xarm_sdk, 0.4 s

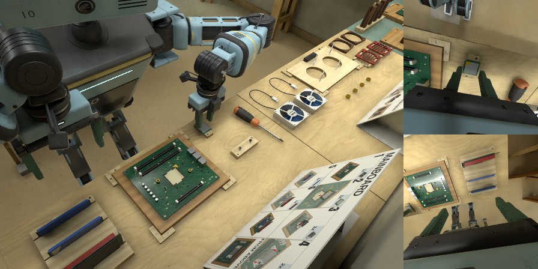R 390 -186 266, 0 0 -100, 0 -100 0, 110. L 334 232 50, 0 0 -100, -1 100 0, 38. Base. Camera 779 -249 721, -45 49 -75, 66 74 8
right.set_servo_cartesian([390.1, -185.9, 266.3, -180.0, 0.0, 0.0])
right.set_gripper_position(850)
left.set_servo_cartesian([333.9, 232.4, 50.2, -179.9, -0.2, -179.2])
left.set_gripper_position(293)
base.move(0.0, 0.0, 0.0)

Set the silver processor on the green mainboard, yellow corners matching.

left.set_servo_cartesian([336.2, 233.5, 35.6, -179.9, -0.1, -179.1])
base.move(-0.3, -0.2, 0.0)
